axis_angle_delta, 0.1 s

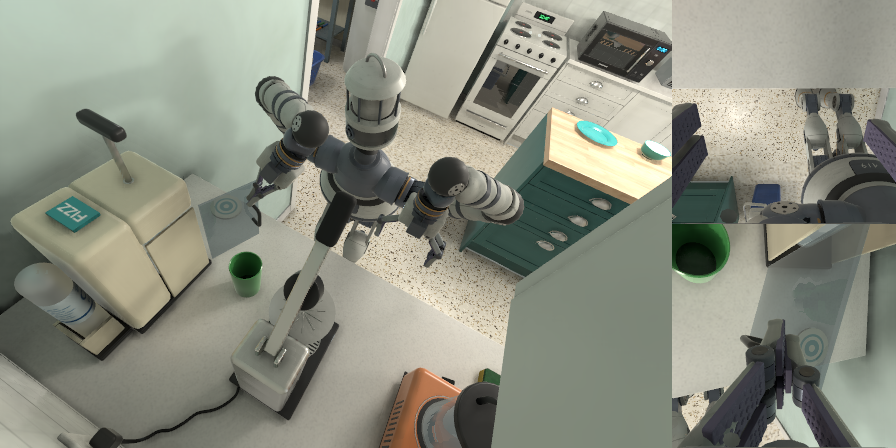R 427 -137 230, 24 -41 -88, -5 -91 41, 0. L 340 221 218, 0 0 -100, 0 -100 0, 120. Camera 813 171 782, -61 -16 -78, -46 87 18

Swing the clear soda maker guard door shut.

right position: -0.3 -0.6 0.0; rotation: 0.25 -0.97 0.02 0.6
left position: 0.0 0.0 0.0
